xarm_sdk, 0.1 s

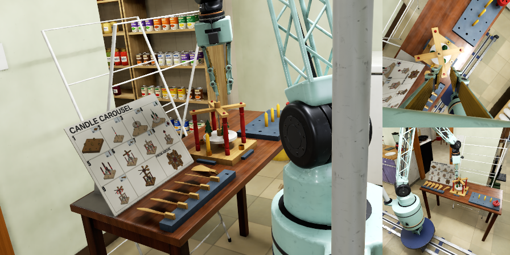R 399 -492 273, -4 -8 -100, -97 -23 6, 28. Base. Camera -14 801 579, 37 -87 -31, -93 -36 -11
arm.set_servo_cartesian([398.8, -491.9, 272.5, 176.7, -3.9, -76.5])
arm.set_gripper_position(133)
base.move(0.0, 0.0, 0.0)

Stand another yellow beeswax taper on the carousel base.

arm.set_servo_cartesian([363.6, -532.7, 278.5, 175.6, -1.2, -68.5])
base.move(-0.1, 0.0, 0.0)
